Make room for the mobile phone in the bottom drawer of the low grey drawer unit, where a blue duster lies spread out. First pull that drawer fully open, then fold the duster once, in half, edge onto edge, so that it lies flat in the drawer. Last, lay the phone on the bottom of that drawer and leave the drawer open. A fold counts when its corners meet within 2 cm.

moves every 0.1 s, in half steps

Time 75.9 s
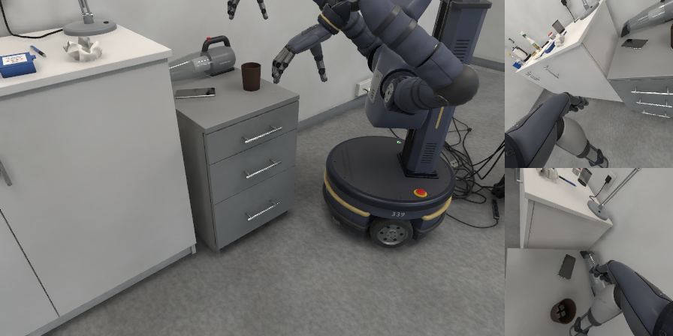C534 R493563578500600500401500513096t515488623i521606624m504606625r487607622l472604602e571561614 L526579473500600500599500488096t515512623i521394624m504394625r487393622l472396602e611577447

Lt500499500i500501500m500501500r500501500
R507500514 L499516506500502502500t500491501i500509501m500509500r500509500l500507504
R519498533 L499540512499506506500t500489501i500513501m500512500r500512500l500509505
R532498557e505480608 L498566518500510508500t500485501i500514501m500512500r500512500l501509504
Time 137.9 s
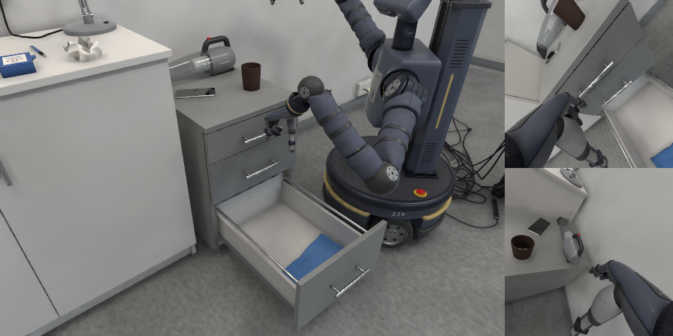C534 R532564645500600500401500513096t515488623i521606624m504606625r487607622l472604602e599566689 L516643499487598482563494422068t515510623i515397625m506457574r490459566l479461559e580643451

L466406529497516512500e434444519
L458414539497516514500e434446526
L447426549499518512500e429454539
L439438558499518514500
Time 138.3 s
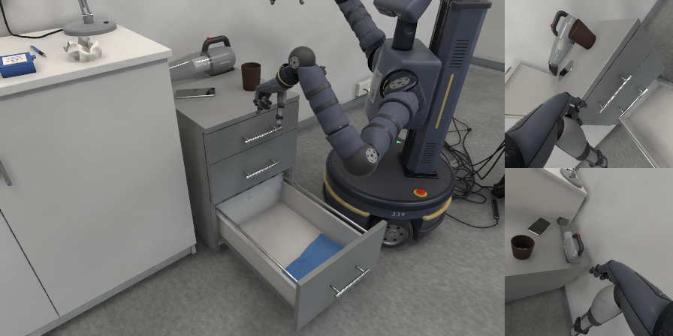C534 R532564645500600500401500513096t515488623i521606624m504606625r487607622l472604602e599566689 L505621507476596483551497414068t515510623i515397625m506457574r490459566l479461559e565632457

L435452565497516514500
L432466570497516514500
L431476574499516514500
L429484576499516514500
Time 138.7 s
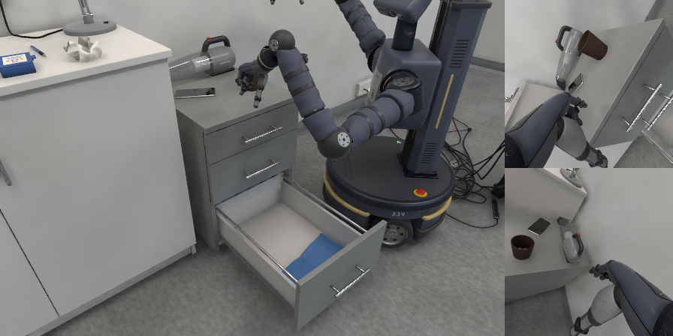C534 R532564645500600500401500513096t515488623i521606624m504606625r487607622l472604602e599566689 L490613523466593484540500409068t515510623i515397625m506457574r490459566l479461559e551627471

L429488576497516512500
L429488576497516512500
L429488576499516514500
L429492576499514512500
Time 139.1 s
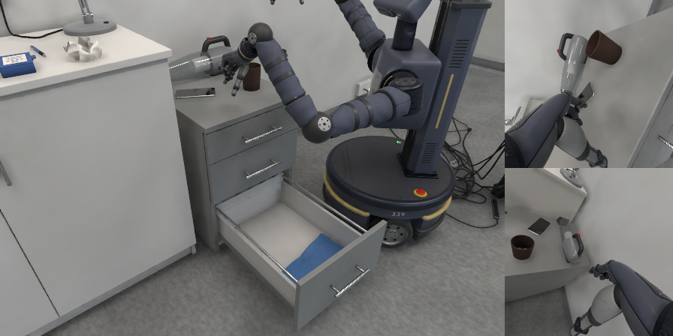C534 R532564645500600500401500513096t515488623i521606624m504606625r487607622l472604602e599566689 L476611537458590487530500405068t515510623i515397625m506457574r490459566l479461559e541622487

L429498574500512510500
L432504570500510510500
L437512567500508508500
L442518564
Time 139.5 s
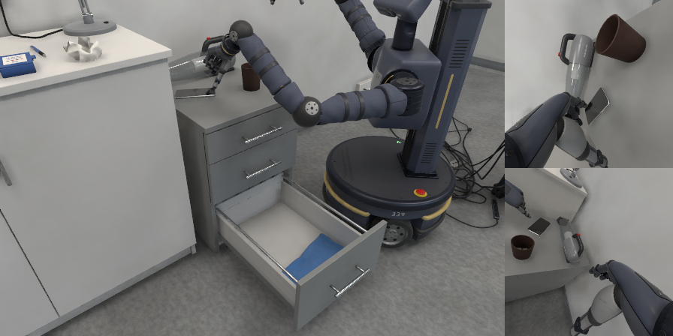C534 R532564645500600500401500513096t515488623i521606624m504606625r487607622l472604602e599566689 L460611555450586490521501402068t515510623i515397625m506457574r490459566l479461559e536617502

L444524563
L444528561500500502500
L449528558
L457524550501500502500
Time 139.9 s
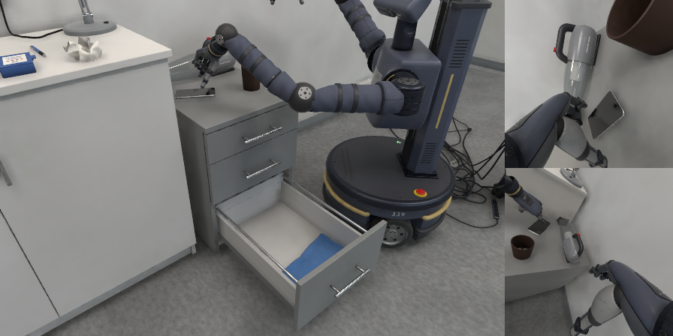C534 R532564645500600500401500513096t515488623i521606624m504606625r487607622l472604602e599566689 L448616569450586490520500402068t515510623i515397625m506457574r490459566l479461559e534611518

L467518535
L484510517
L495504505
hold
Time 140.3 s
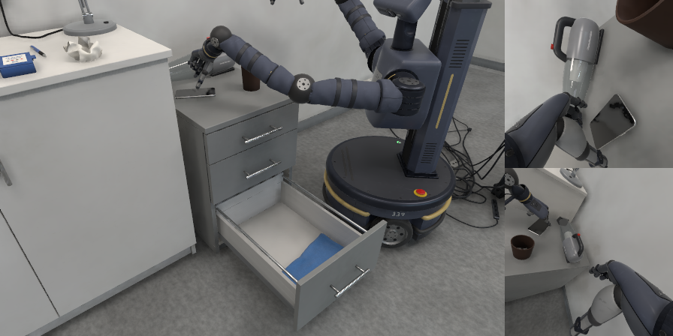C534 R532564645500600500401500513096t515488623i521606624m504606625r487607622l472604602e599566689 L444618574449586490520501402068t515510623i515397625m506457574r490459566l479461559e535609524

hold
L491516504t500495501i500503501
L482530508t500491502i500508502m500500499r500500499l500500499
L481538510t500496501i500503501m500500501r500501500l500501500
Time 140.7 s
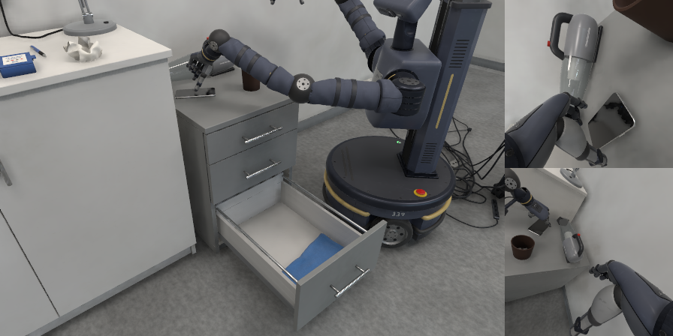C534 R532564645500600500401500513096t515488623i521606624m504606625r487607622l472604602e599566689 L442622575449586491520501402062t515506624i515400626m506457574r490459566l479461559e535609526

L486534507t500495501i500504501m500500499
L491532502t500502499i500498499m500500501r500500501l500500501
L498528501
L500516500
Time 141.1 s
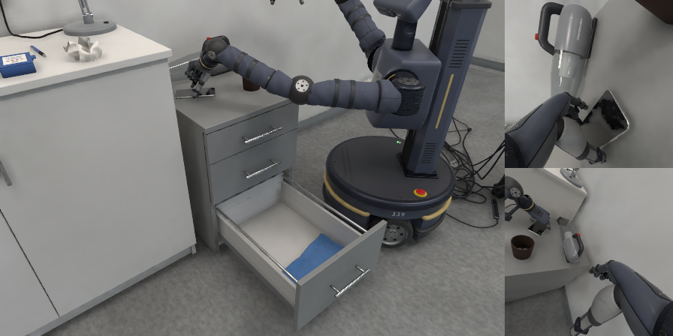C534 R532564645500600500401500513096t515488623i521606624m504606625r487607622l472604602e599566689 L440629576449586491520501402060t515504624i515402626m506457574r490460566l479461560e535612527

L500506500t500501500
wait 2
L500502500
L500504500
L500506500
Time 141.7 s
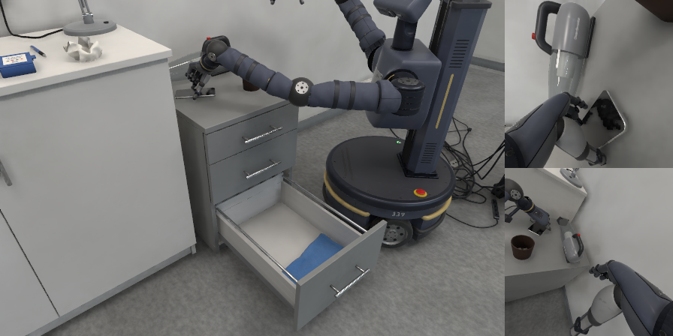C534 R532564645500600500401500513096t515488623i521606624m504606625r487607622l472604602e599566689 L440630576449586490520501402062t514506624i515401625m506457575r490460566l479461560e535613527

L500508498
L499510498t502499500
hold
Lt503499501
L499508498500500498500t504499501
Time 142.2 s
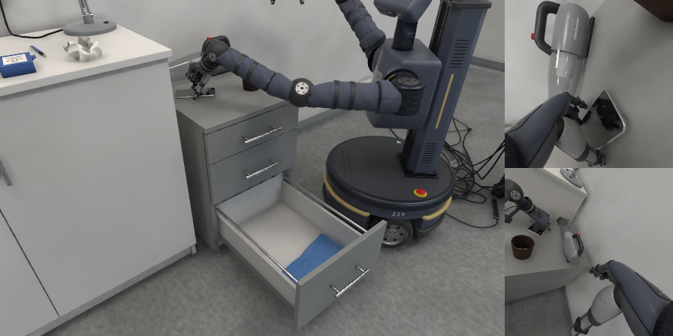C534 R532564645500600500401500513096t515488623i521606624m504606625r487607622l472604602e599566689 L440630576449585490520501402062t513506624i515401625m506457575r490460566l479461560e535613527

hold
Li500501501
Lt505499501
Lt502492500i500510500
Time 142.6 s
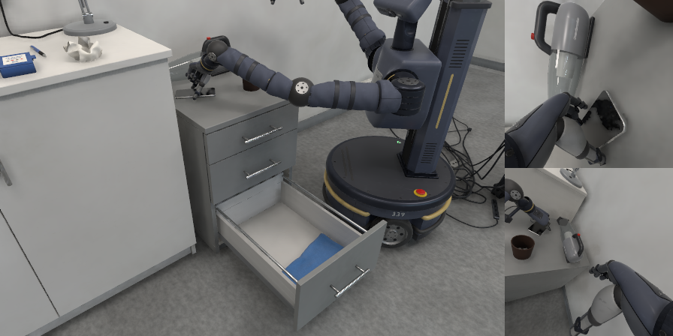C534 R532564645500600500401500513096t515488623i521606624m504606625r487607622l472604602e599566689 L440630576449586490520501402062t513505625i515401626m506457575r490460566l479461560e535613527

L499510498t502489500
Lt502490500i501510500
Lt502489500i501511500
Lt503489500i501505500
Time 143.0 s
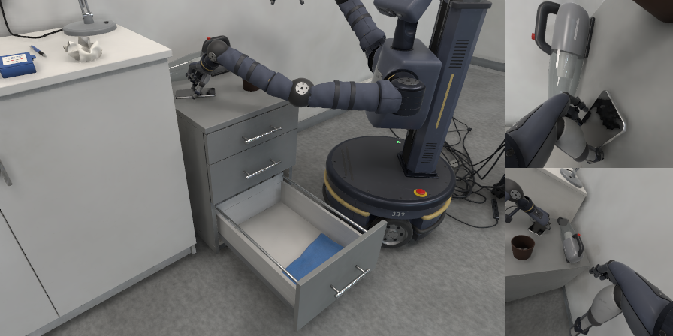C534 R532564645500600500401500513096t515488623i521606624m504606625r487607622l472604602e599566689 L440630576449585490520501402052t512500624i514408625m506457575r490460566l479461560e535613527

Lt503500500i501505500
Lt503498500
Lt503493501i501508501m500500498r500500498l500500498
Lt504487501i502513501m500500497r500500497
Lt504486500i502514500m500500497l501500497
